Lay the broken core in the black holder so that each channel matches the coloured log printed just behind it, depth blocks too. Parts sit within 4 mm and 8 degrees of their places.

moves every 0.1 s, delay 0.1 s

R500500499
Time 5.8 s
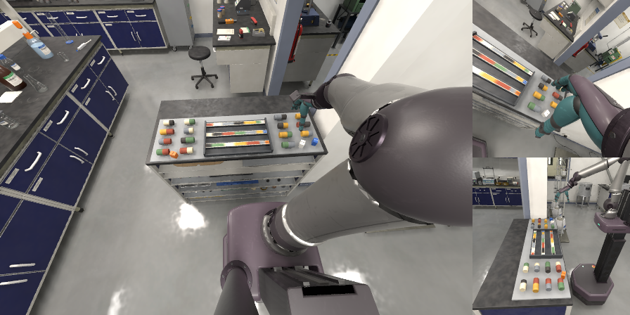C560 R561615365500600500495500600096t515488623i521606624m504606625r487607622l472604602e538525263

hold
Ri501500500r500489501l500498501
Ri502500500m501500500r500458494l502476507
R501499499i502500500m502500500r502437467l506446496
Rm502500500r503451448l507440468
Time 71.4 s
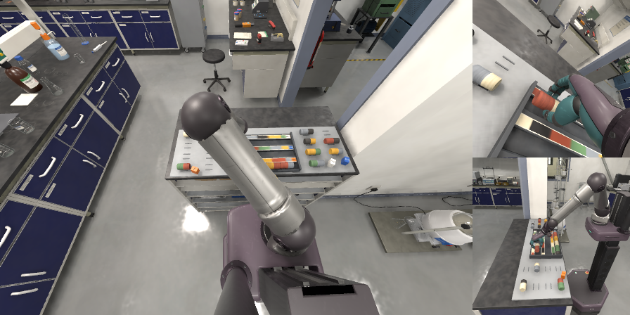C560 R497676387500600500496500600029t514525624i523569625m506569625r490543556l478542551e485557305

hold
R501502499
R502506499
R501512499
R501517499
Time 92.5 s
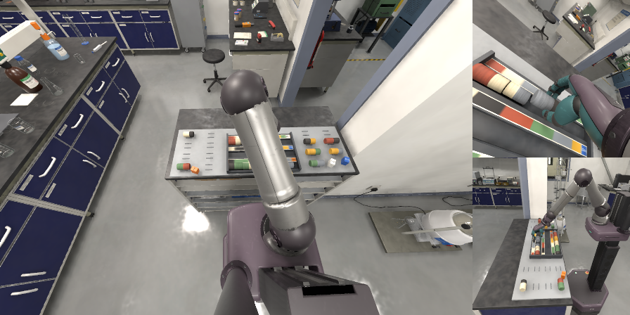C560 R531676388500600500496500600029t515525624i524569625m507569625r490542556l478542551e504555318

R501519499
R500520499
R500516499
R499512499
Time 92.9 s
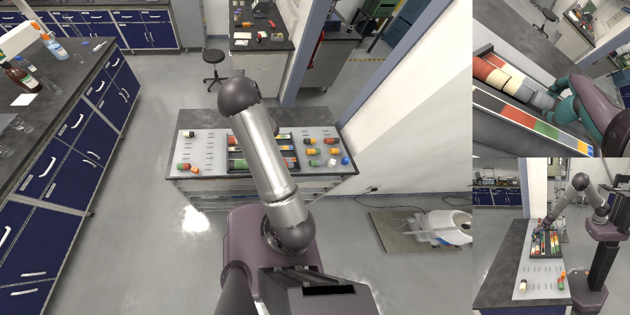C560 R531683388500600500497500600029t515525624i524569625m507569625r490542556l478542551e501560322

R498507499
hold
R499501499
hold
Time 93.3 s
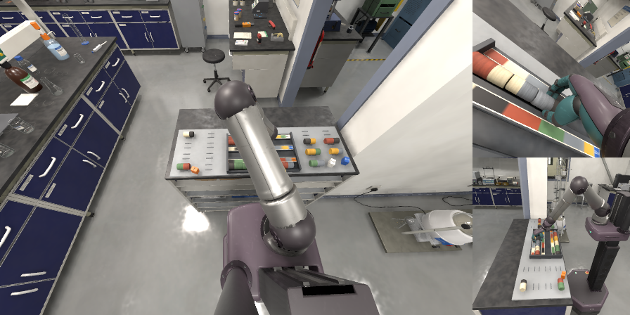C560 R531686388500600500497500600029t515525624i524569625m507569625r490542556l478542551e499564323

Rt504530489r500501500
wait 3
R501499499
R502499499
hold
hold
R502500499t501516496i498492498m499493498
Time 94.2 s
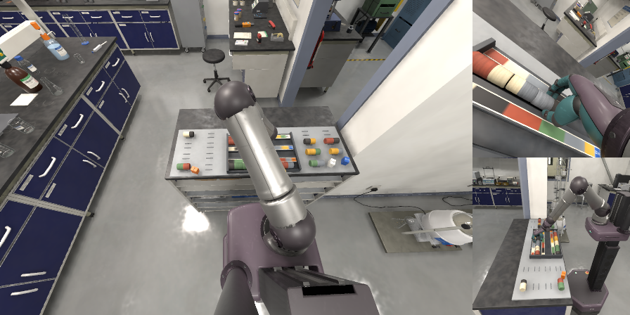C560 R531687388500600500497500600029t516525624i524569625m507569625r490543556l478542551e499564324

Rt499500500i500499500m500499500
Rt500498500i500502500m500502500
R501499499t500496500i501504500m500504500e496502499
R501493499t500490500i500510500m500510500r500499502l500499501
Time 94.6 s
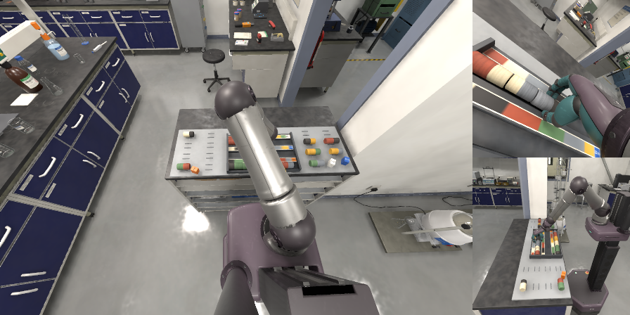C560 R531687388500600500497500600033t516523624i524571625m507571625r490543556l478542551e499564324

R502484499t499490500r500500504l501497503
R509472499t499494500i499504500m500504500r500499503l500499504
R518465499t500499500r500498506l500499503
R533471500t500501500r500498505l500499506
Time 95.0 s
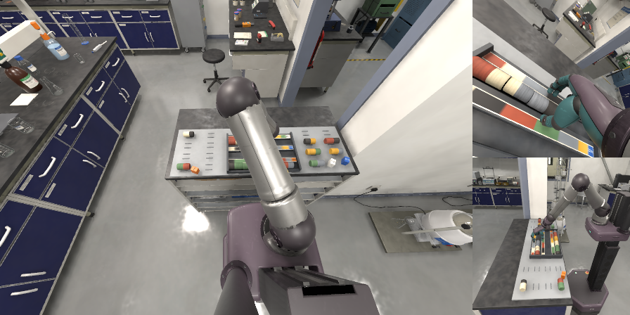C560 R532680388500600500497500600051t515513624i524579625m507580625r490542560l478540554e501560322

R547483500r500499505e530490506
R558494500r500500502
R564498500r500500502
R568499500r500500501
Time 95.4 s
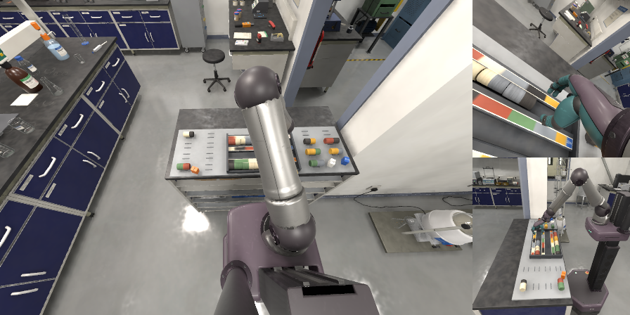C560 R548675389500600500497500600050t515514624i524579625m507579625r490540565l478539559e511555322

R569499500e536512520
R568499500
R568499500
R568499500
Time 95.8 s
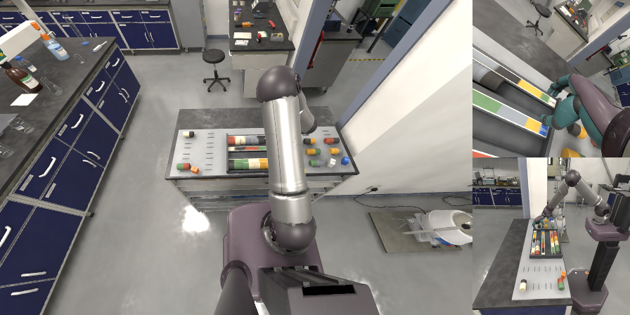C560 R572675390500600500497500600050t515514624i524579625m507579625r490540566l478539559e524558329

R568499500
R567500500
R565501500
R558504500e536523511
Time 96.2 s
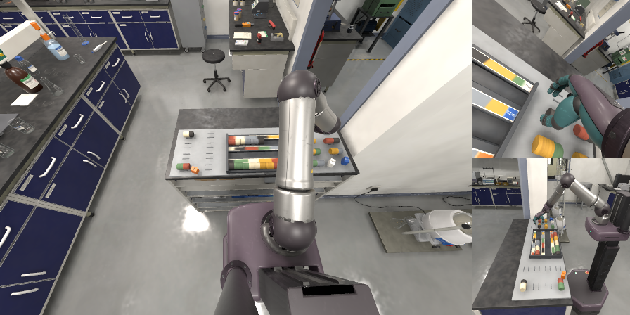C560 R595675390500600500497500600050t515514624i524579625m507579625r490540566l478539559e539564334

R548507499e530523510
R532508499
R519506499
R508503499
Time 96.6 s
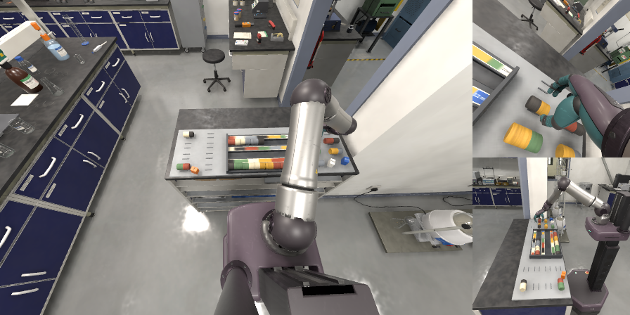C560 R611677390499600500497500600050t515514624i524579625m507579625r490540566l478539559e550572338

hold
R500500499
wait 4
R499499499
hold
hold
R496501499500500499500t500503500i500498500m500498500l501500500
